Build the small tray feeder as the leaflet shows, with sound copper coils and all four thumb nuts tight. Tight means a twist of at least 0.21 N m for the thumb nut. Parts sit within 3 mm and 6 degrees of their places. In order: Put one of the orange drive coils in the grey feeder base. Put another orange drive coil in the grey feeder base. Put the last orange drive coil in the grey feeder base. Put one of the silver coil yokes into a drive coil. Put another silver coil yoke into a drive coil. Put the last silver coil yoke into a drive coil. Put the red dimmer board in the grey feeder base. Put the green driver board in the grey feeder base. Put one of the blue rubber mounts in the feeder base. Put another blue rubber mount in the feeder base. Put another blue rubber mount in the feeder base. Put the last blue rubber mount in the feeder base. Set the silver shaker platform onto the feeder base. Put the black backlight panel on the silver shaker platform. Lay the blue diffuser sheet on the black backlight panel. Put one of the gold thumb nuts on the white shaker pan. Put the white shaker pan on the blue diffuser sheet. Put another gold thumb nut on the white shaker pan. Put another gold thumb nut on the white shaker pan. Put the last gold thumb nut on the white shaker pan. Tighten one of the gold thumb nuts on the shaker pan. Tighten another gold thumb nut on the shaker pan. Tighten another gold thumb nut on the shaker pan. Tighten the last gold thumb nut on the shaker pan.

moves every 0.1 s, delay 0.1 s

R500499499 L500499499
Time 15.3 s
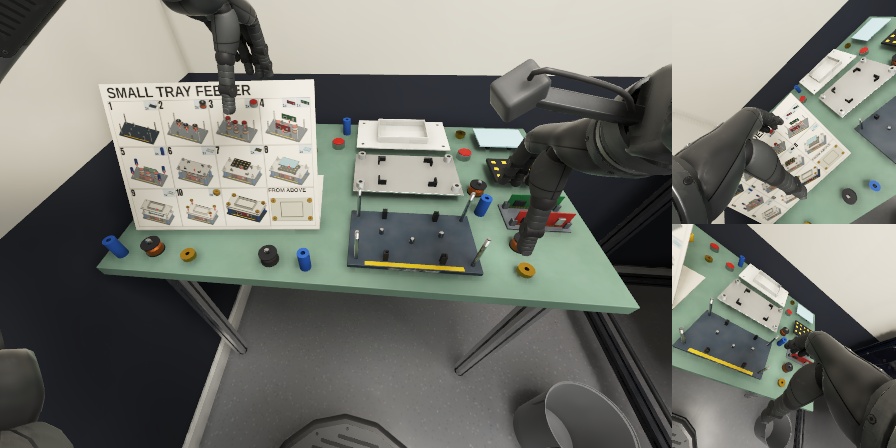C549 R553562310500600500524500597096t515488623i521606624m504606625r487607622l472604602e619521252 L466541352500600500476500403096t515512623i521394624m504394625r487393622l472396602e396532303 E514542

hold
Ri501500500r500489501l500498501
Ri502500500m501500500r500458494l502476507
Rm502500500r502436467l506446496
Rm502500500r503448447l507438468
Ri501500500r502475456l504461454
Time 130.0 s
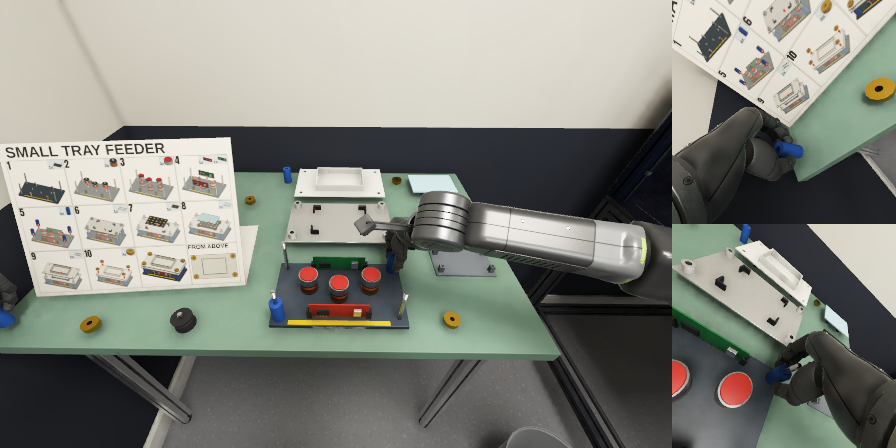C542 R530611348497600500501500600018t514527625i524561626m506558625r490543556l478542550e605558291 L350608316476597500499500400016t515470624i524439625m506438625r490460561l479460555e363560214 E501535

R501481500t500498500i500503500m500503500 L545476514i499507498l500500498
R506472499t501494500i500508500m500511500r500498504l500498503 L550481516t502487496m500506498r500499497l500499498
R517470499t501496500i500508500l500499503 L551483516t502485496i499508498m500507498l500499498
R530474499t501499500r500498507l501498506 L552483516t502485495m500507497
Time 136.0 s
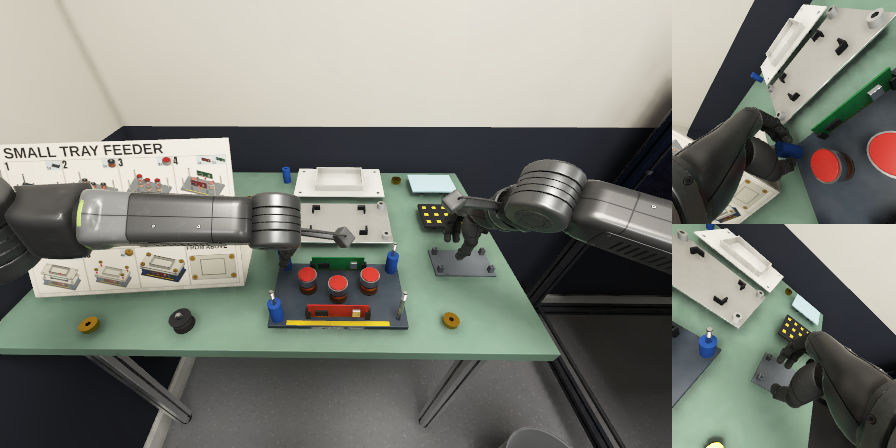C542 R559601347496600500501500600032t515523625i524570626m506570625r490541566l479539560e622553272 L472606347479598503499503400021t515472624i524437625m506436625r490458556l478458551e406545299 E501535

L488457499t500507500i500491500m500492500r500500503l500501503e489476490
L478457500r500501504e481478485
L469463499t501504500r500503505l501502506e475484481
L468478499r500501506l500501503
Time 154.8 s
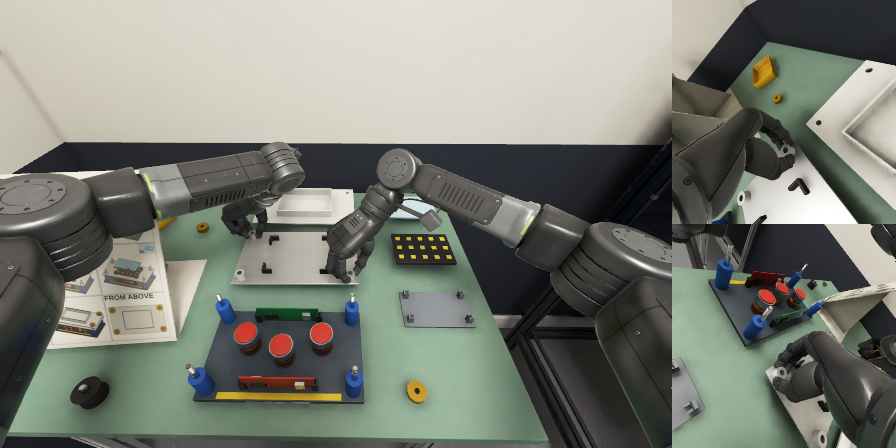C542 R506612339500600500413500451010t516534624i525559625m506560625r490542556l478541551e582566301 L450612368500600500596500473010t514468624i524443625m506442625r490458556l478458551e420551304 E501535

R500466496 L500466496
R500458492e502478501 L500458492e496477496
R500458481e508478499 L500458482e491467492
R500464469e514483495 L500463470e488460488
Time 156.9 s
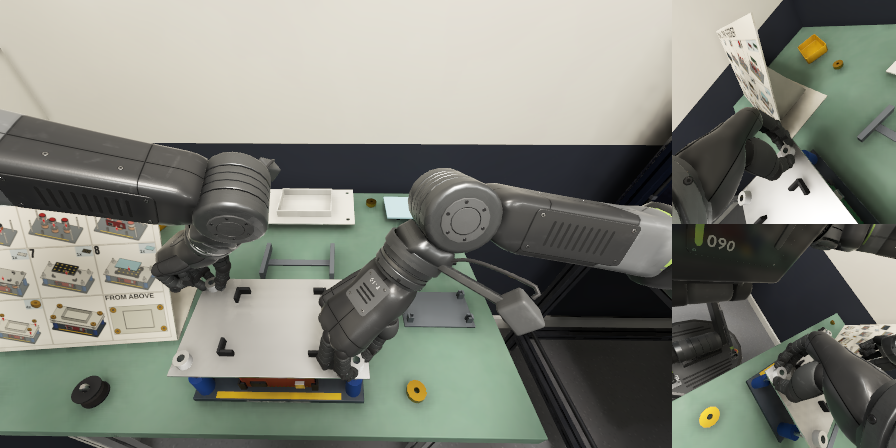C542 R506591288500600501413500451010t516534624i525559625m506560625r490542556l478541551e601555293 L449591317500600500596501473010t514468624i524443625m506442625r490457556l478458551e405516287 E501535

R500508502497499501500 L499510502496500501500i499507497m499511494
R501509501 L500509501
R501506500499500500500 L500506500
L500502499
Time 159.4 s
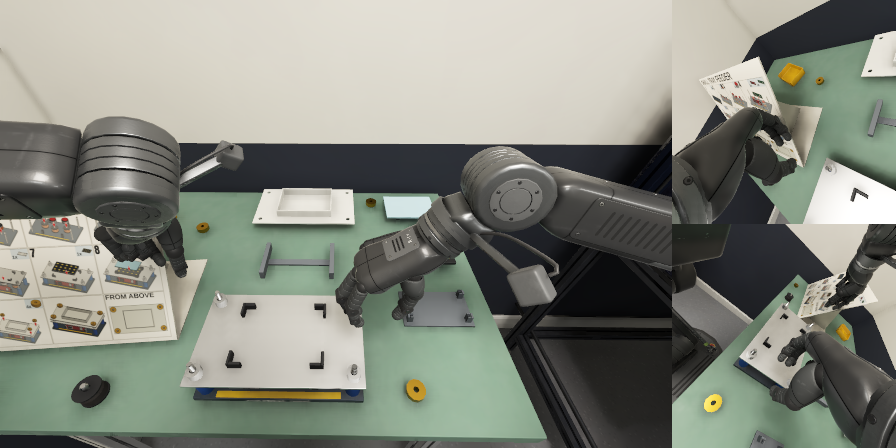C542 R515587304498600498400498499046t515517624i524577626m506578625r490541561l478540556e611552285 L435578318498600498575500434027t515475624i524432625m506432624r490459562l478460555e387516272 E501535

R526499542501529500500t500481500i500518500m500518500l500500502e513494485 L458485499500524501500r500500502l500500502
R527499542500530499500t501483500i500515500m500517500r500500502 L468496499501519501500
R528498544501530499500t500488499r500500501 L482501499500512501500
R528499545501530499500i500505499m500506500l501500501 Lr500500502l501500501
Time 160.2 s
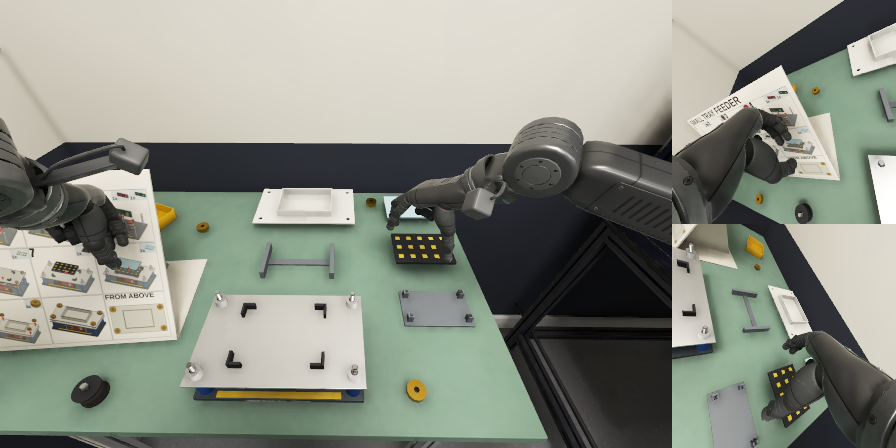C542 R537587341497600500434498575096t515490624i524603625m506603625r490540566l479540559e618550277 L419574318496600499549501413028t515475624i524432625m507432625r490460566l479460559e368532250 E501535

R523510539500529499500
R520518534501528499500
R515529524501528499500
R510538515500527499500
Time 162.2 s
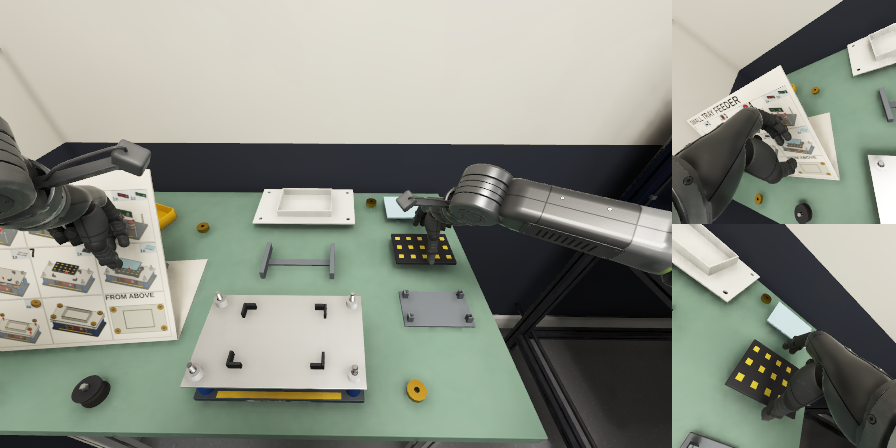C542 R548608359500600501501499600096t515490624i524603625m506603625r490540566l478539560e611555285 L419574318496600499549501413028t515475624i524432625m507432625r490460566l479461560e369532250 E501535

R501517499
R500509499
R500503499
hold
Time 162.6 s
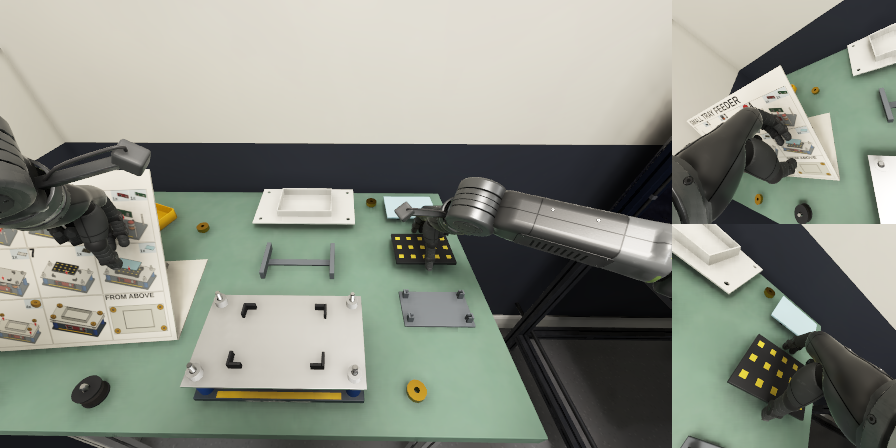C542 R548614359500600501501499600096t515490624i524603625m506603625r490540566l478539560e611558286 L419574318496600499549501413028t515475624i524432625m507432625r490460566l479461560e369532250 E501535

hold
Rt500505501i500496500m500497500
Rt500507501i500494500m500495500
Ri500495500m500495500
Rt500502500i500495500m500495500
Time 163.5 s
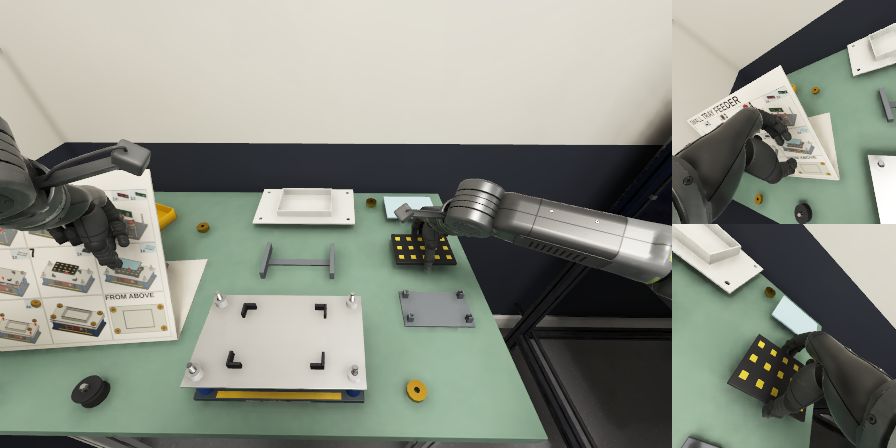C542 R548614360500600501501499600088t515494624i524597625m506597625r490540566l478539560e611558286 L419574318496600499549501413028t515475624i524432625m507432625r490460566l479461560e369532250 E501535

Rt500520502i499491501m500492500l501500497
Ri499489501m500491500r500500497l501500497
Rr500500497
Rt501518501m500491500r500500497l500500498
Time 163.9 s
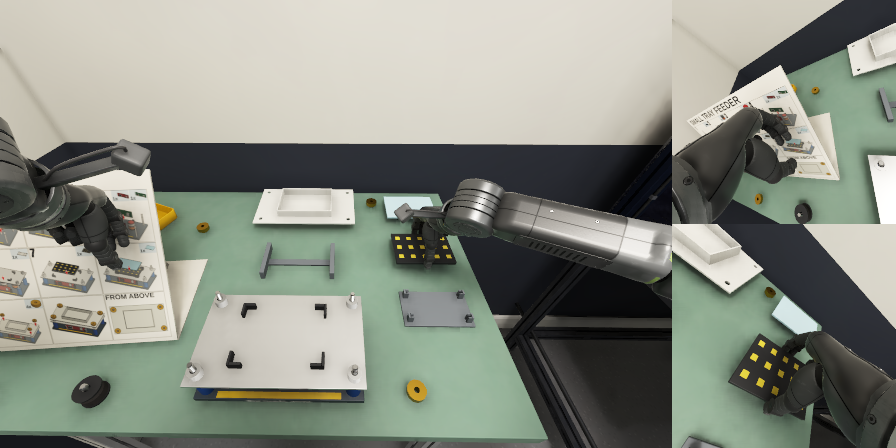C542 R548614360500600501501499600085t515497625i524597625m506597625r490540562l479539556e611558286 L419574318496600499549501413028t515475624i524432625m507432625r490460566l479461560e369532250 E501535

Rr500500497l500500498
hold
R500493499r500501497l500501498
R500483499
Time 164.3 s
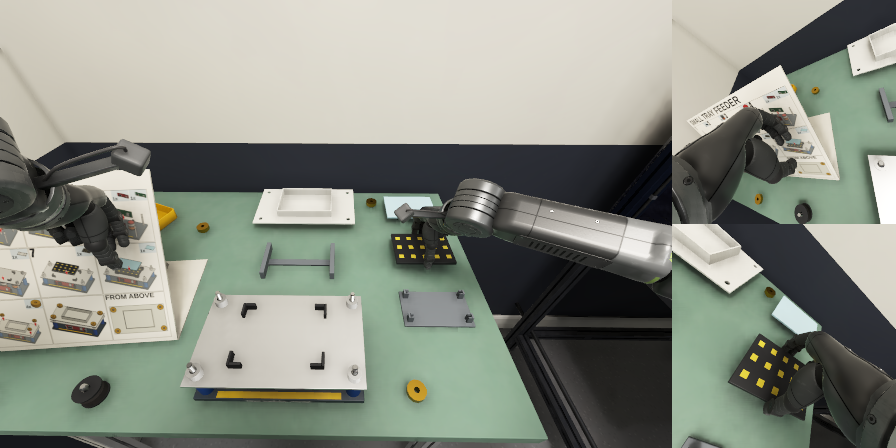C542 R548614359500600501501499600085t515497625i524597625m506597625r490540559l479540554e611558286 L419574318496600499549501413028t515475624i524432625m507432625r490460566l479461560e369532250 E501535

R500468499
R499456498r500501499l500501498e500479500
R492451493e498476501
R482453484e493476504
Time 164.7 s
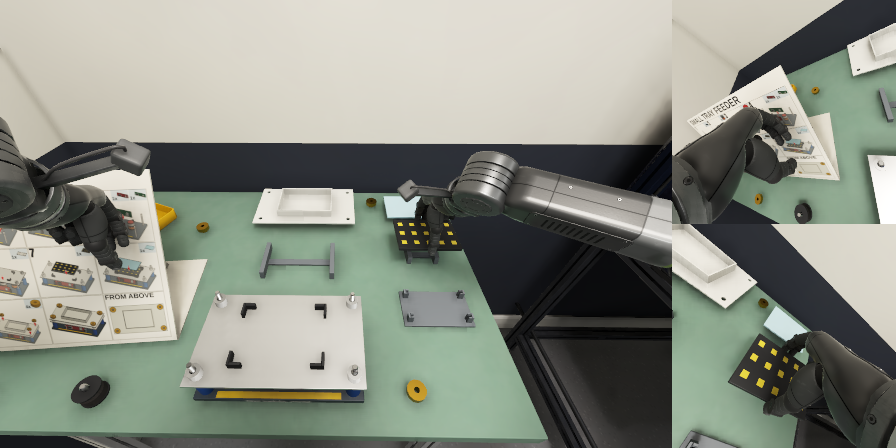C542 R548600359500600501501499600085t515497625i524597625m506597625r490541557l478541552e611553285 L419574318496600499549501413028t515475624i524432625m507432625r490460566l479461560e369532250 E501535

R471465475r499501499l500501499
R462480469
R457492465
R455498463
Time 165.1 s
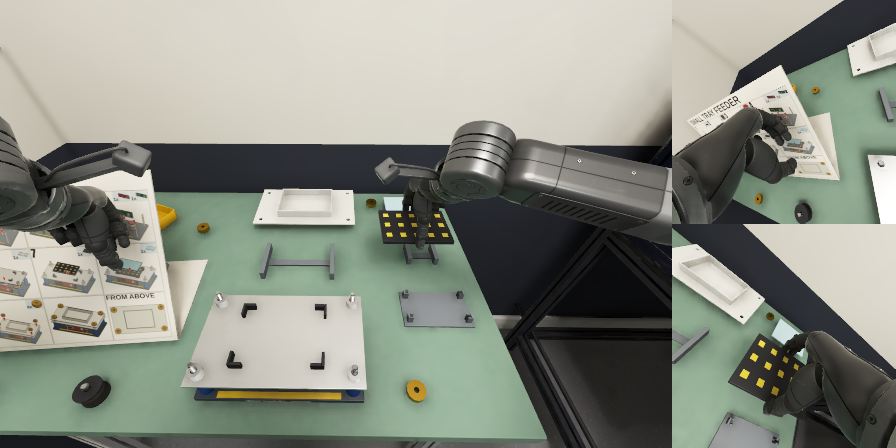C542 R532589347500600502501498600085t515497625i524597625m506597625r490542556l478542551e605545290 L419574318496600499549501413028t515475624i524432625m507432625r490460566l479461560e369532251 E501535

R456499463e473493518
R456499463e468492519
R456499463e465491519
R456499463e460493519
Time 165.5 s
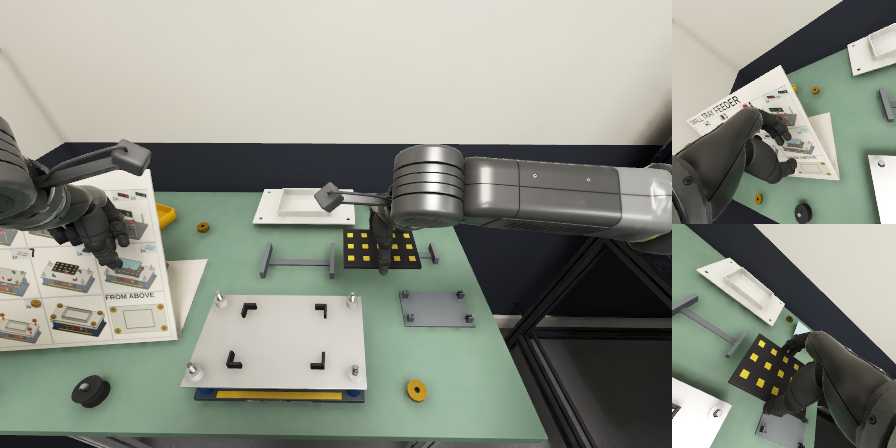C542 R516589334500600502501498600085t515497625i524597625m506597625r490542556l478542551e597543295 L419574318496600498549501413028t515475624i524432625m507432625r490460566l479461560e369532250 E501535

R456499463e456493518
R457499464e454494516
R456500463e449495514
R456500463e446491510
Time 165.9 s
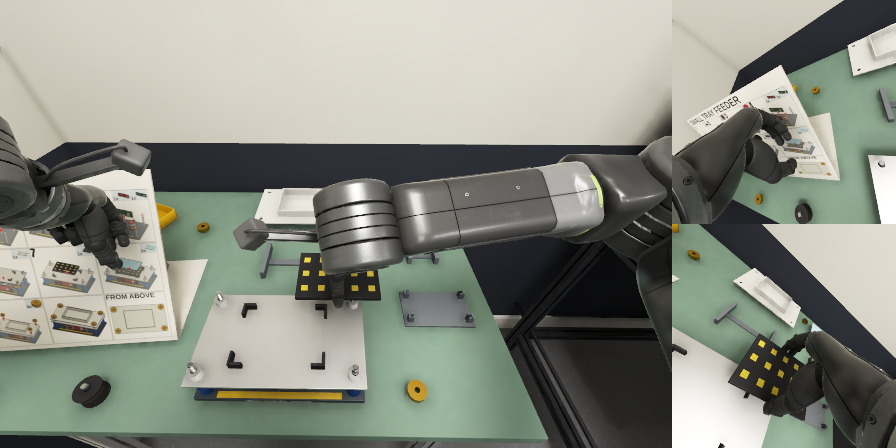C542 R495589317500600502501498600085t515497625i524597625m506597625r490542556l478542551e574540304 L419574318496600498549500413028t515475624i524432625m507432625r490460566l479461560e369532251 E501535

R458503464e445483504
R461509467e447488501
R471516475e460499501
R485521486
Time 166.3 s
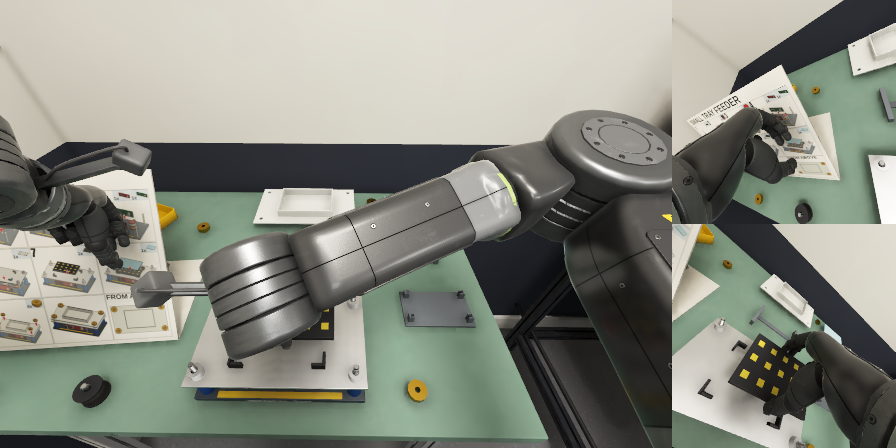C542 R480593304500600502501498600085t515497625i524597625m506597625r490542556l478542551e553536305 L419574318496600499549501413028t515475624i524432625m507432625r490460566l479461560e370532251 E501535

R496518495
R501509498 L502498500
hold
hold
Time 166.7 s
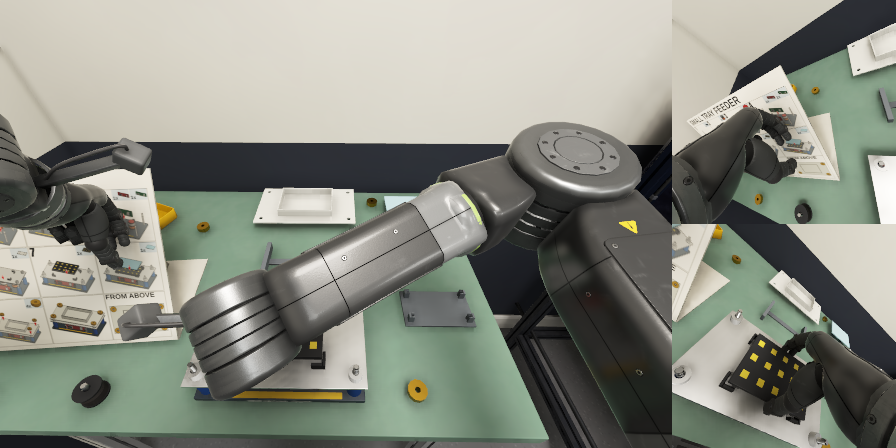C542 R478598302500600501501499600085t515497625i524597625m506597625r490542556l478542551e551538305 L419574318496600499549501413028t515475624i524432625m507432625r490460566l479461560e369531251 E501535

R500498499
hold
R500500500
R500502500
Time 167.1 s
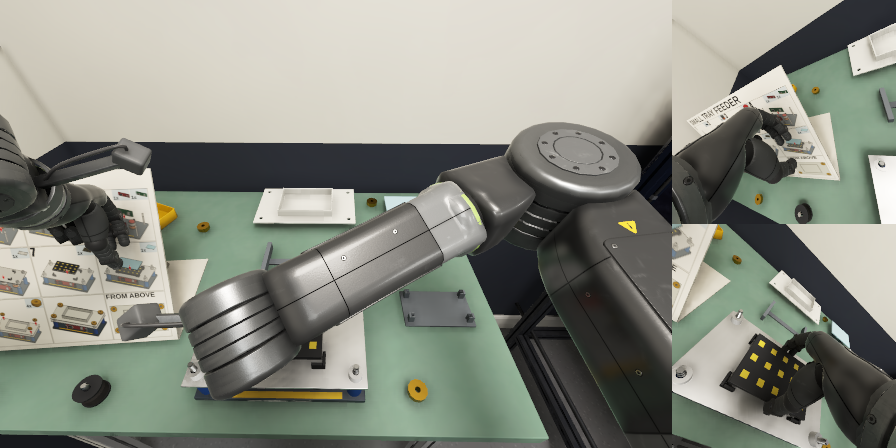C542 R478598303500600501501499600085t515497625i524597625m506597625r490542556l478542551e551538306 L419574318496600499549501413028t515475624i524432625m507432625r490460566l479461560e369532251 E501535

R500505499
R501507499
R501508499
R501508499
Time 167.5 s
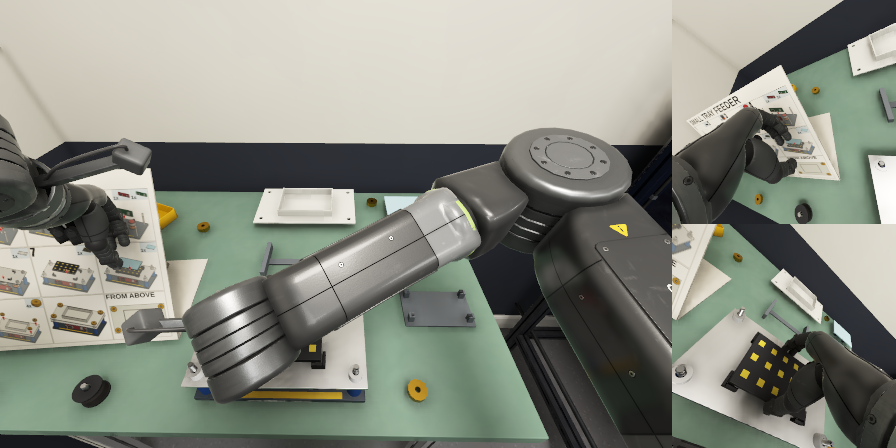C542 R478601303500600501501499600085t515497625i524597625m506597625r490542556l478542551e550540306 L419574318496600499549501413028t515475624i524432625m507432625r490460566l479461560e369532251 E501535

hold
hold
R501502499499500499500
hold
hold
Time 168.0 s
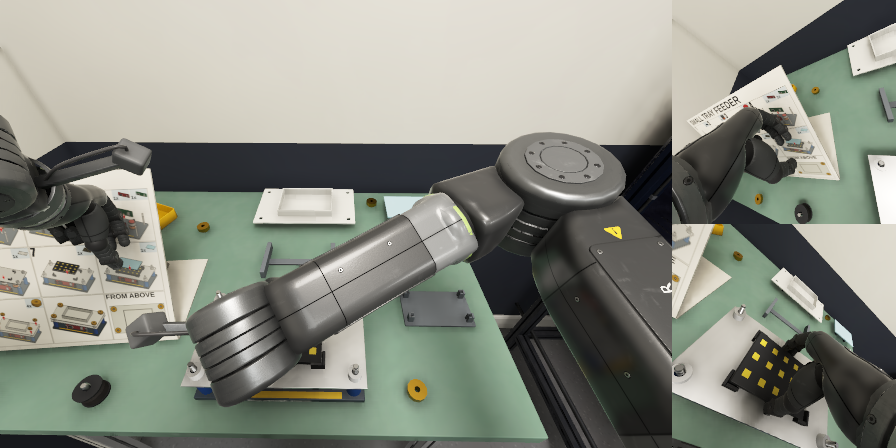C542 R478602303500600501501499600085t515497624i523597625m506597625r490542556l478542551e550541306 L419574318496600499549501413028t515475624i524432625m507432625r490460566l479461560e369532251 E501535

R501495499
R501487499
R501485499
R501489499
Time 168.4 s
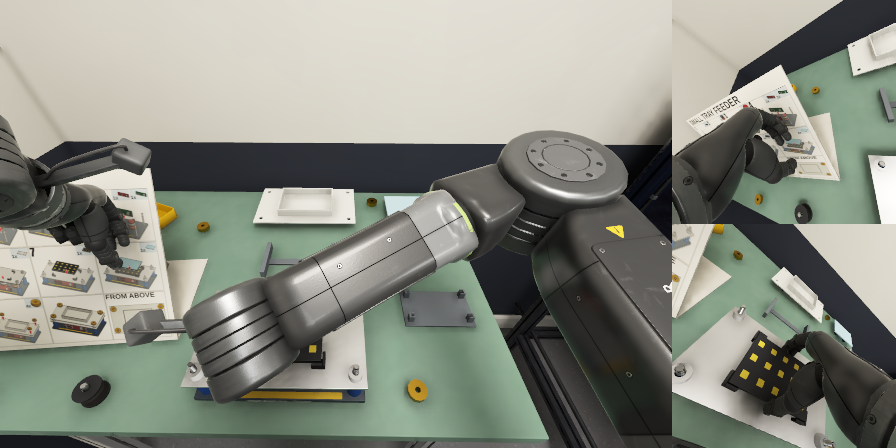C542 R478600302501600501501499600085t515497624i524597625m506597625r490542556l478542551e550539306 L419574318496600499549500413028t515475624i524432625m507432625r490460566l479461560e369532251 E501535

R501494499
hold
R501498499
hold
hold
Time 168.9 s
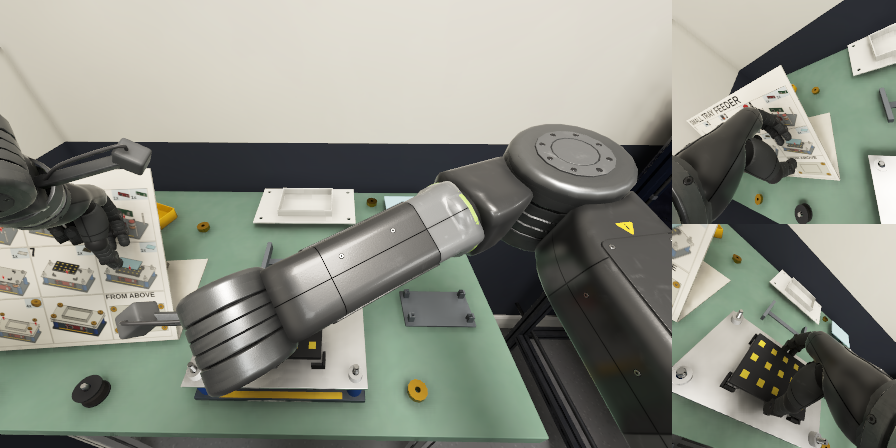C542 R478598302501600501501499600085t515497624i524596625m506597625r490542556l478542551e550539306 L419574318496600499549501413028t515475624i524432625m507432625r490460566l479461560e369532251 E501535

hold
hold
R502499500
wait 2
R501498498
hold
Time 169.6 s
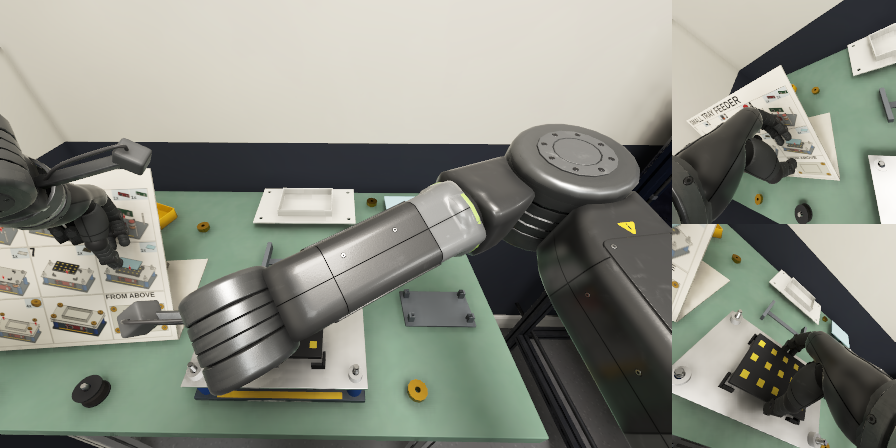C542 R478598303501600501501499600085t515497624i524596625m506597625r490542556l478542551e551539306 L419574318496600499549501413028t515475624i524432625m507432625r490460566l479461560e369532251 E501535

hold
R500501499
R500504499501500499500
R500506499
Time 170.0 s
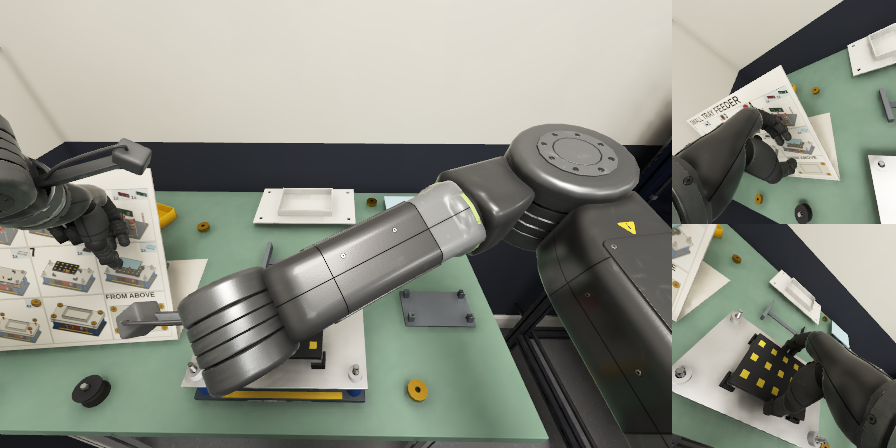C542 R478598302501600501501499600085t515497624i524596625m506597625r490542556l478542551e550539306 L419574318496600499549501413028t515475624i524432625m507432625r490460566l479461560e369532251 E501535

R501507499
R501508499
R501508499
R501505499
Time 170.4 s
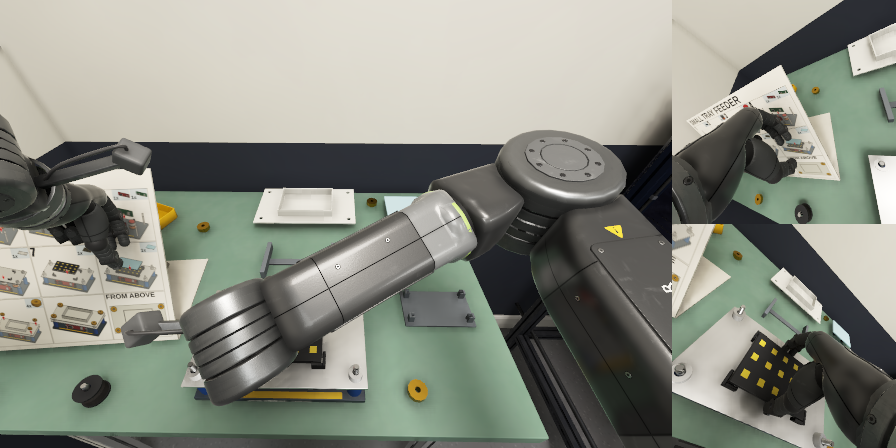C542 R478602302502600501501499600085t515497624i524597625m506597625r490542556l478542551e549541306 L419574318496600499549501413028t515475624i524432625m507432625r490460566l479461560e369532251 E501535

hold
R501499499
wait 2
Rt501509501i500495501m499496500
R501498499t500501500i500500501m500500501e498496499
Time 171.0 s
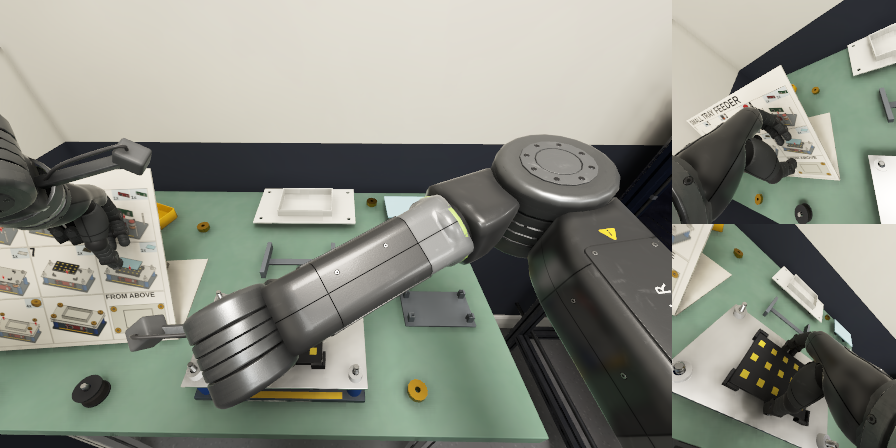C542 R478603303502600501501499600085t515497624i524597625m506597625r490542556l478542551e549541306 L419574318496600499549501413028t515475624i524432625m507432625r490460566l479461560e369532251 E501535

Rt500499500i500501500m500501500
Rt500498500i500501500m500502500
R501498499t500498500i500502499
R501496499t500498500i500503500m500503500
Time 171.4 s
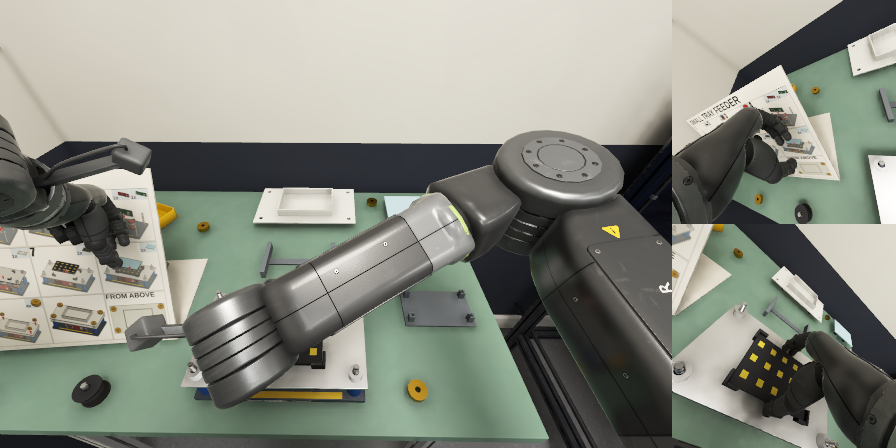C542 R478603302502600501501499600090t515494624i524598625m506599625r490542556l478542551e549540306 L419574318496600499549501413028t515475624i524432625m507432625r490460566l479461560e369532251 E501535

R502485500t500498500i500504500m500503500
R504474504t500499500m500502500r500498503l500499501
R514472517t500498500i500502500m500502500r500498506l501498505
R525478531m500502500r500500505l500498504
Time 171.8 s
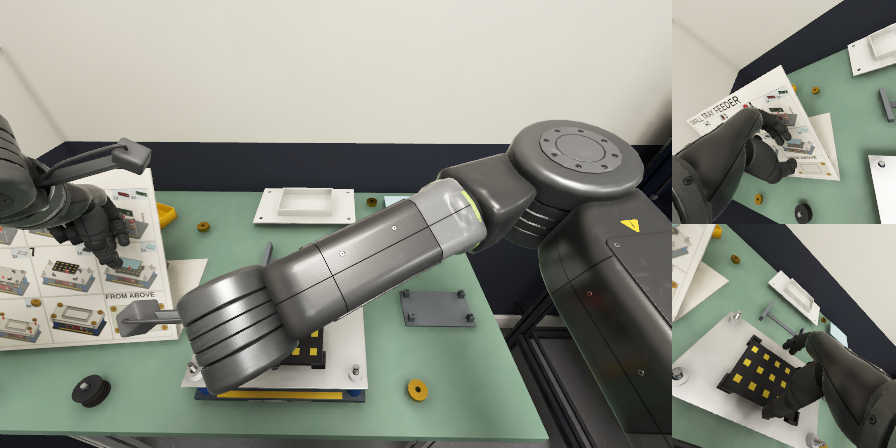C542 R479596304502600502501498600095t515492624i524603625m506602625r490541558l478541551e551538306 L419574318496600499549501413028t515475624i524432625m507432625r490460566l479461560e369532251 E501535

R532488539r500500503l501498506
R533495542r500500502e541501496
R533499543r500500502l501499504e538501494
R533499543r500500502
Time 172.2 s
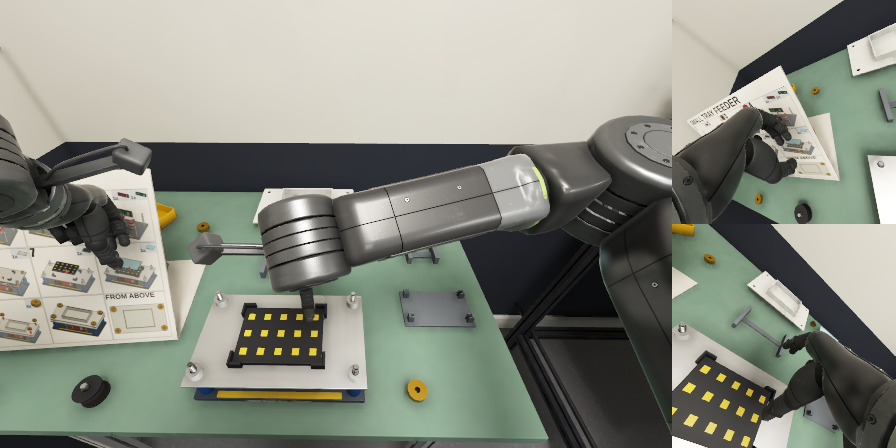C542 R491592321502600501501499600096t515491624i524604625m506603625r490540563l478539558e567537304 L419574318496600499549501413028t515475624i524432625m507432625r490460566l479461560e369532251 E501535

R534500542r500500502
R534500543r500500502
R534499543
R534499544r500500501e523503492
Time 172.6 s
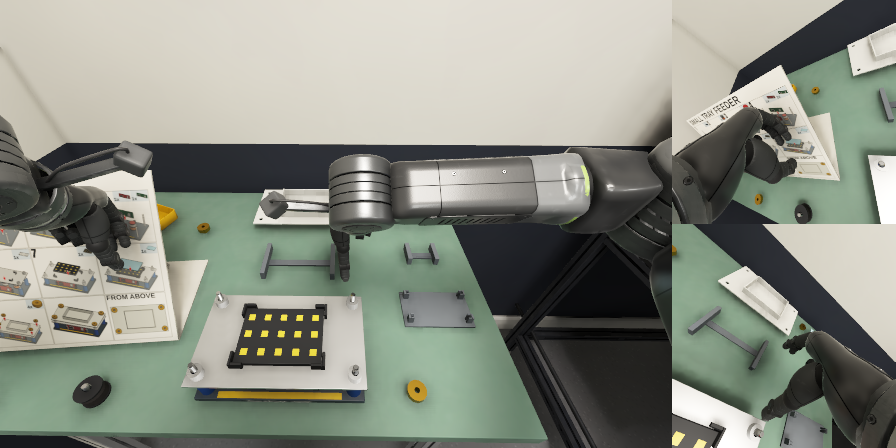C542 R506592341502600501501499600096t515491624i524604625m506603625r490541565l479539559e584540301 L419574318496600499549501413028t515475624i524432625m507432625r490460566l479461560e369532251 E501535

R534499543
R533498542
R534498542500500501500
R534499543
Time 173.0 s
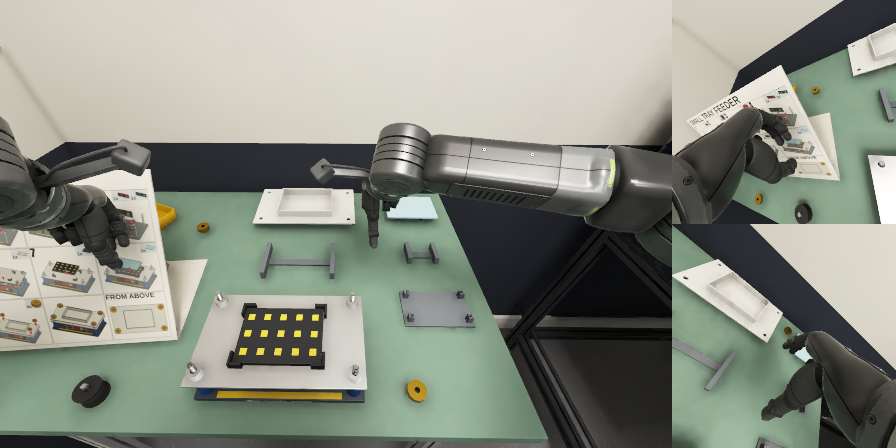C542 R518592357502600501501499600096t515491624i524604625m506603625r490540566l479539559e589541299 L419574318496600499549501413028t515475624i524432625m507432625r490460566l479461560e369532250 E501535

R535499544
R533499542e501504500
R532499542e498504501
R533499543e494505503
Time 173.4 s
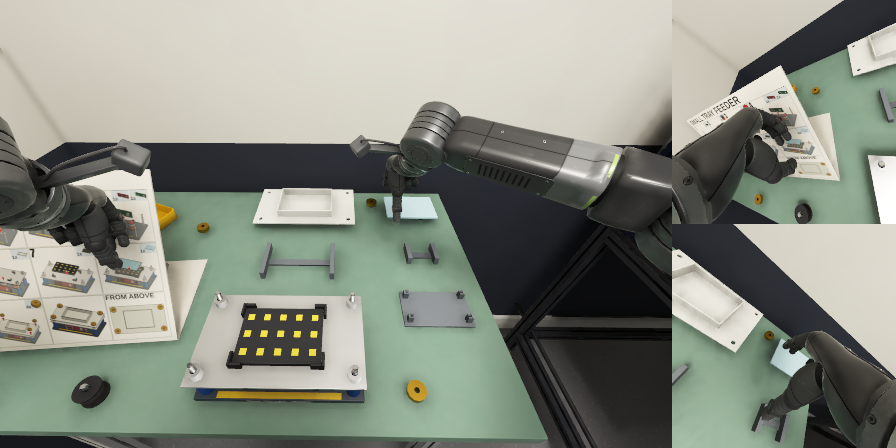C542 R534592378501600500501500600096t515491624i524604625m506603625r490540566l479539559e591544298 L419574318496600499549501413028t515475624i524432625m507432625r490460566l479461560e369532250 E501535

R532503542e489508506
R531507541501500501500
R526520533
R519532524
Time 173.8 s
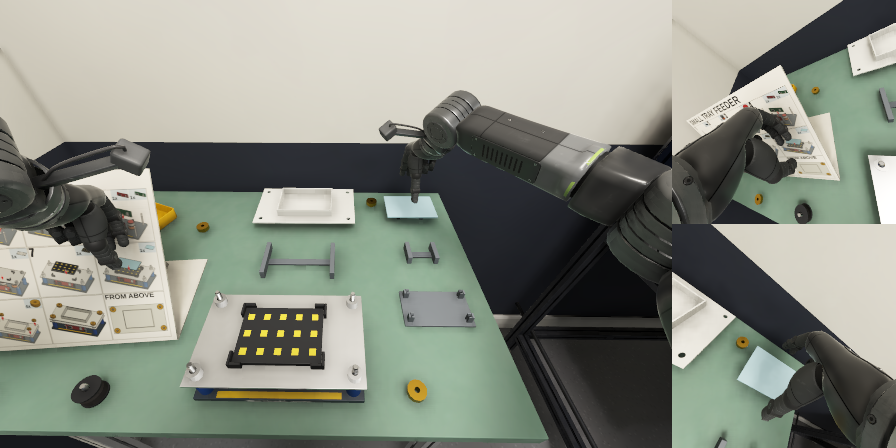C542 R545594393500600500501500600096t515491624i524604625m506603625r490540566l479539559e587547300 L419574318496600499549501413028t515475624i524432625m507432625r490460566l479461560e369532250 E501535

R510537512
R503531504
R499518499
hold
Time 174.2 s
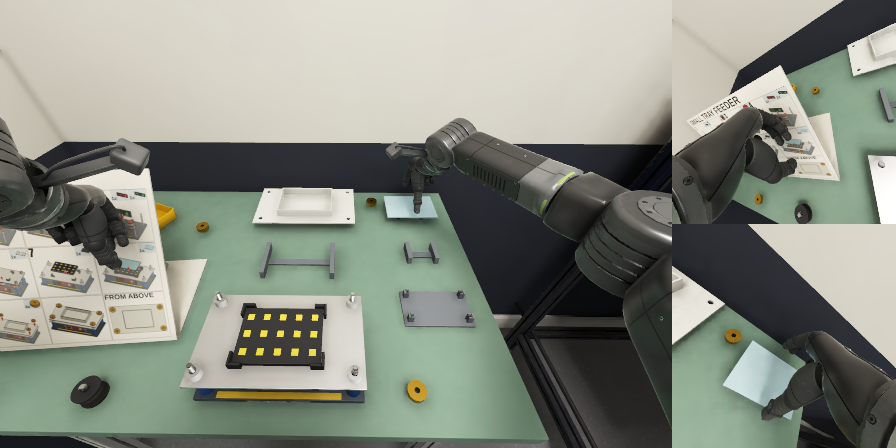C542 R549608398500600501501499600096t515491624i524604625m506603625r490540566l479539559e584555302 L419574318496600499549501413028t515475624i524432625m507432625r490460566l479461560e369532250 E501535

hold
R501499499
hold
R501504499
R500513498
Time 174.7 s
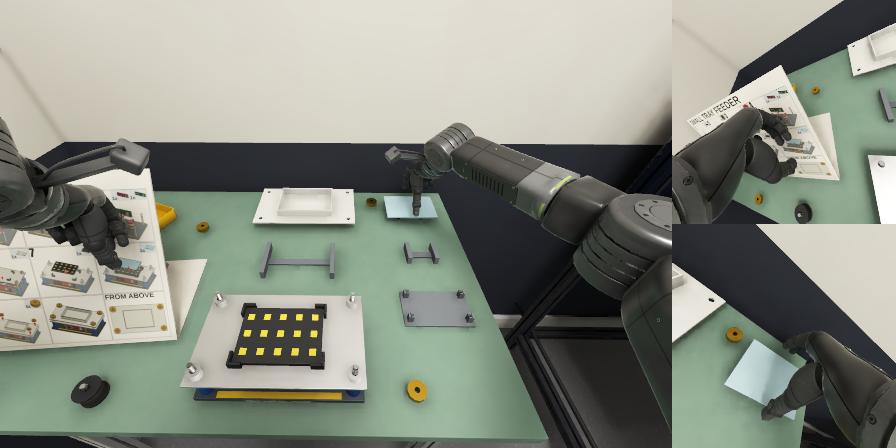C542 R549609398500600501501499600096t515491624i524604625m506603625r490540566l479539559e584556302 L419574318496600499549501413028t515475624i524432625m507432625r490460566l479461560e369532250 E501535

R501516498
R501513499e498504500
R501506499
R500501499
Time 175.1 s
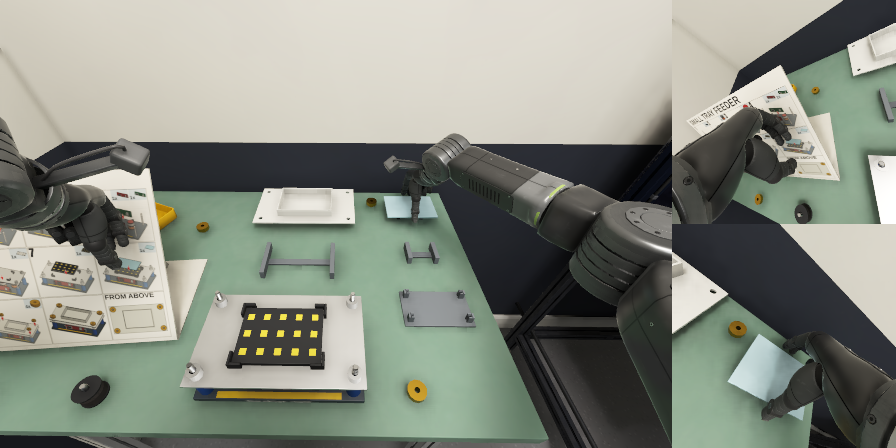C542 R549615398500600501501499600096t515491624i524604625m506603625r490540566l479539559e583558302 L419574318496600499549501413028t515475624i524432625m507432625r490460566l479461560e369532250 E501535

hold
Rt500504501i500496501m500497500
Rt500506501i500494501m500495500
Ri500494500
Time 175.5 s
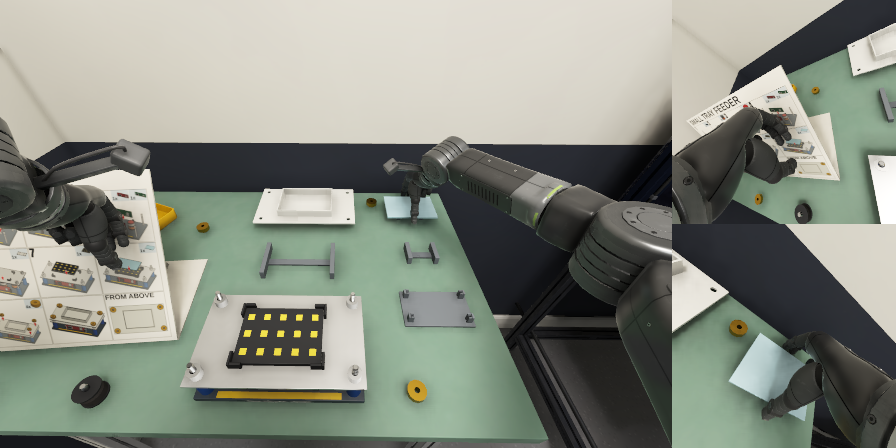C542 R549615398500600501501499600095t515492624i524602625m506602625r490540566l479539559e583558302 L419574318496600499549501413028t515475624i524432625m507432625r490460566l479461560e369532250 E501535

Rt500504500i500496500m500495500
Rt500498500i500502500m500495500
Rm500499500
Rt500507501i500496500m500498500
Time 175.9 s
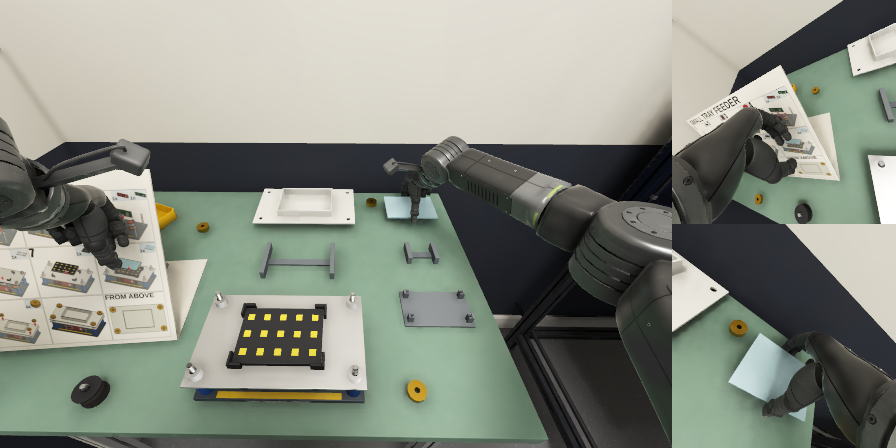C542 R549615398500600501501499600091t515492624i524600626m506597625r490540566l479539559e583558302 L419574318496600499549501413028t515475624i524432625m507432625r490460566l479461560e369532250 E501535

Rt500517502i499490501m500496500r500500497l501501498
Rt500520502i499489501m500491500
R501499499m500490500r500500497l501500497
Ri500490501r500500497l501500497
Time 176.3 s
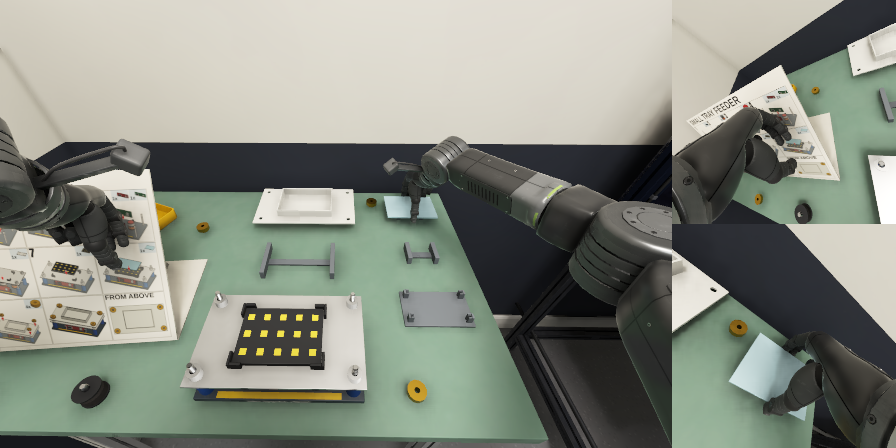C542 R549615398500600501501499600085t515497625i524597626m506597625r490541563l479539557e583558302 L419574318496600499549501413028t515475624i524432625m507432625r490460566l479461560e369532250 E501535

hold
Rr500500497l500500498
Rr500501497l500500498
R501493499
R501483499i499491501r500501497l500501498
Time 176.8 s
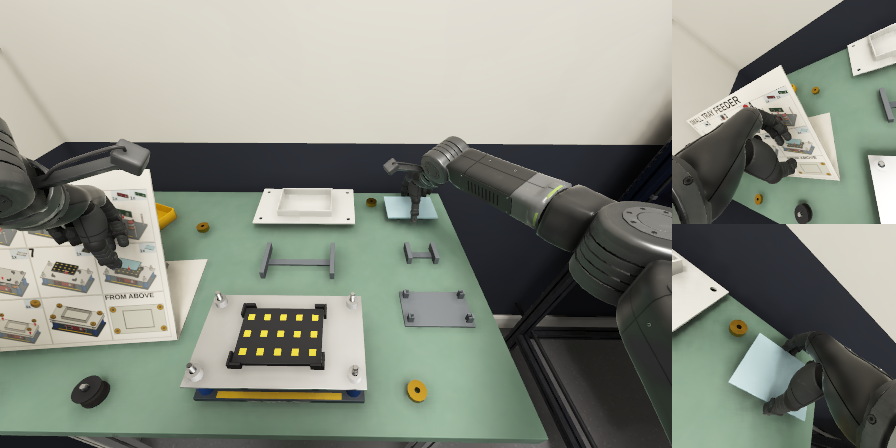C542 R549615398500600501501499600085t515496625i524596625m506597625r490541560l479539554e583558302 L419574318496600499549501413028t515475624i524432625m507432625r490460566l479461560e369532250 E501535

R500470499
R499459498
R495454492r500501499l500501499
R489454483e509475494
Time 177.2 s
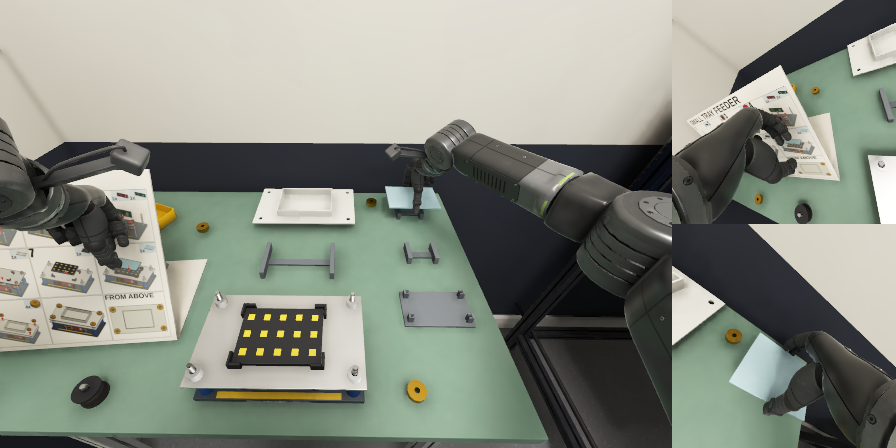C542 R548602398500600501501499600085t515496625i524596625m506597625r490541557l479540552e585552302 L419574318496600499549501413028t515475624i524432625m507432625r490460566l479461560e369532250 E501535

R482462473e513477492
R475476463e514482492
R470490458e512489493
R468497456e509491494
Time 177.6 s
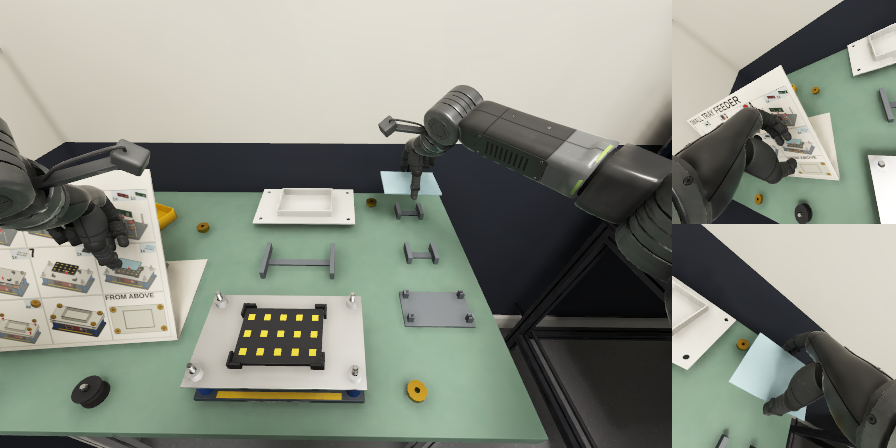C542 R539589386500600502501498600085t515496625i524596625m506597625r490542557l478541551e591544298 L419574318496600499549501413028t515475624i524432625m507432625r490460566l479461560e369532250 E501535

R467499455
R467500455
R468500455
R468500455
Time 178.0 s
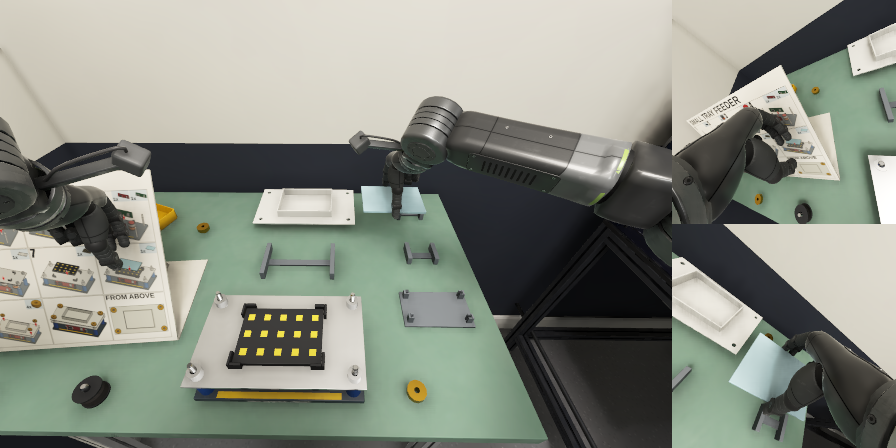C542 R528589370500600502501498600085t515496625i524596625m506597625r490542556l478541551e592542297 L419574318496600499549501413028t515475624i524432625m507432625r490460566l479461560e369532250 E501535

R467500455e491492503
R467500455
R467500454
R468499455
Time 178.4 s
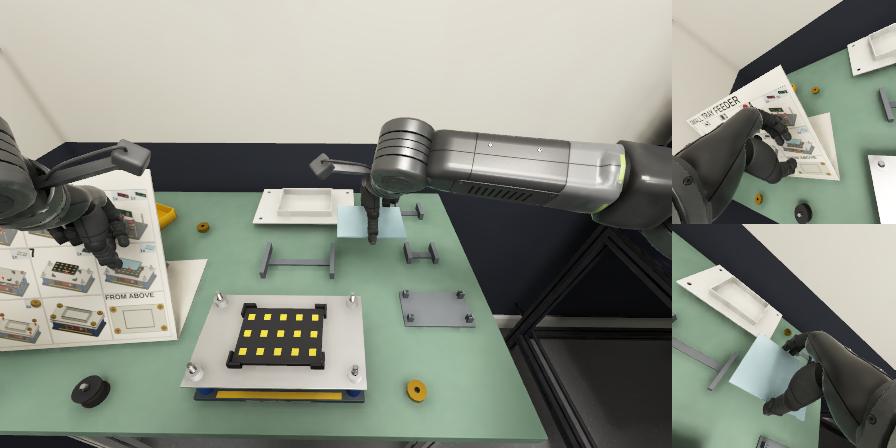C542 R512590349500600502501498600085t515496625i524596625m506597625r490542556l478541551e587539299 L419574318496600498549500413028t515475624i524432625m507432625r490460566l479461560e369532250 E501535

R468499456
R468499455e473493508
R468500455e469492508
R468500455e465491507 Le500498499
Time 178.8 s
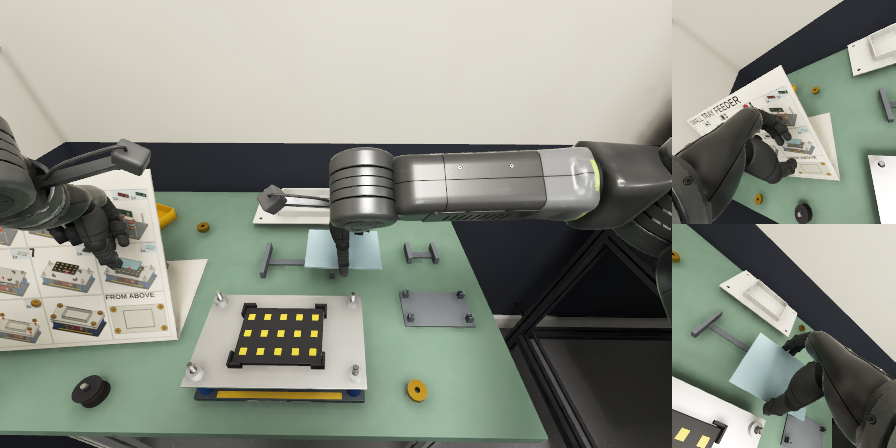C542 R501590333500600501501499600085t515496625i524596625m506597625r490542557l478541551e580537302 L419574318496600499549501413028t515475624i524432625m507432625r490460566l479461560e369532250 E501535

R468500456
R468499456
R470504457
R473510460
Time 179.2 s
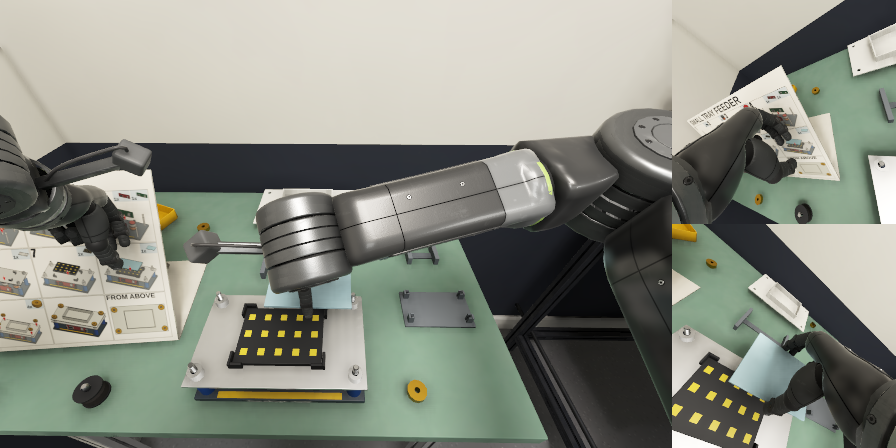C542 R485591313500600501501499600085t515496625i524596625m506597625r490542556l478541551e560535305 L419574318496600499549501413028t515475624i524432625m507432625r490460566l479461560e369531251 E501535

R480516470e467505502
R489521484e478507501
R497517494t501517501r499501499l500501499
R501508498
